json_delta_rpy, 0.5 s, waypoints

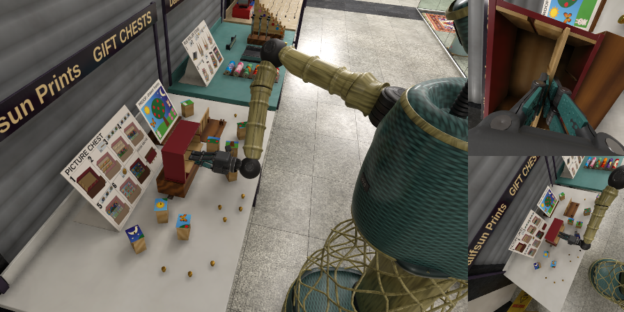R 742 -303 134, 98 -22 -1, -1 0 -100, 4. Base. Camera 621 647 987, -3 -75 -66, -100 0 5

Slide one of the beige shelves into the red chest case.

{"arm": {"position": {"x": 12.5, "y": -2.3, "z": 1.6}, "rotation": {"roll": -0.1, "pitch": -0.3, "yaw": 0.0}, "grip": 0.00}, "base": {"forward": 0.2, "left": 0.0, "turn_left": 0.0}}
